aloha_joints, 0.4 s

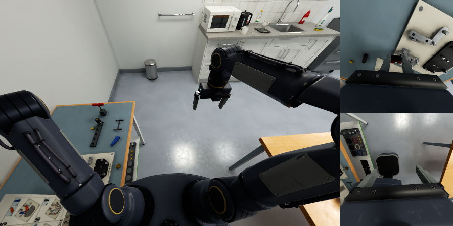R joints -4 7 13 97 -21 83 20, 394 -207 370, 0 0 -100, 0 -100 0, 110. L joints 17 38 -49 106 2 34 -38, 233 540 71, -26 10 -96, 28 -95 -17, 29. Torso joints 586. Base. Camera 48 -5 773, 62 -5 -78, -8 -100 0
[0.297, 0.660, -0.861, 1.847, 0.034, 0.594, -0.657, 0.27, -0.063, 0.125, 0.223, 1.685, -0.366, 1.447, 0.353, 1.00, 0.586, 0.000, 0.000, 0.000]

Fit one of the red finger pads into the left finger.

[0.281, 0.678, -0.792, 1.884, -0.049, 0.557, -0.783, 0.00, -0.063, 0.125, 0.223, 1.685, -0.365, 1.447, 0.353, 1.00, 0.586, 0.000, 0.000, 0.000]
